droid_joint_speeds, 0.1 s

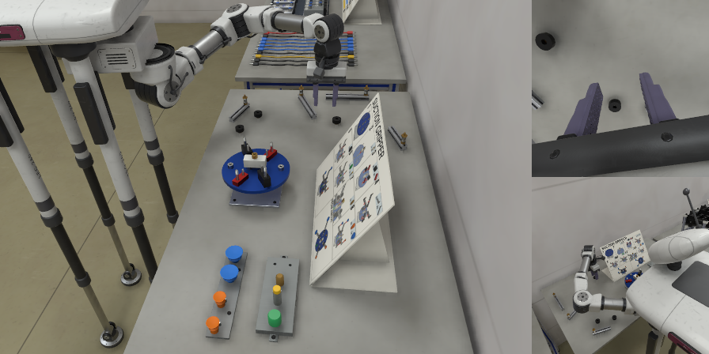R joints -56 103 79 102 75 98 -132, 726 29 153, -1 0 -100, -99 11 1, 44. Torso joints 606. Base. Camera 607 -1133 820, -5 77 -63, 100 2 -5

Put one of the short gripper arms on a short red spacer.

[0.49, -0.04, 0.24, -0.92, 0.14, -0.05, 0.19, 0.64, 0.000, 0.000, 0.000, 0.00]
